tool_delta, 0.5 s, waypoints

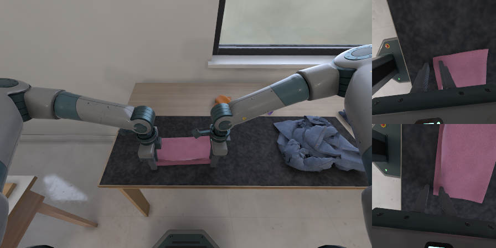R 117 617 323, 0 100 -7, 0 7 100, 28. L -136 616 311, 0 100 -7, 1 7 100, 28. Base. Head 0 49. Camera 637, 0 75 66, 100 0 0

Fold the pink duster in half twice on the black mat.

R500492503500500500500 L500492501500500500500 B500500500
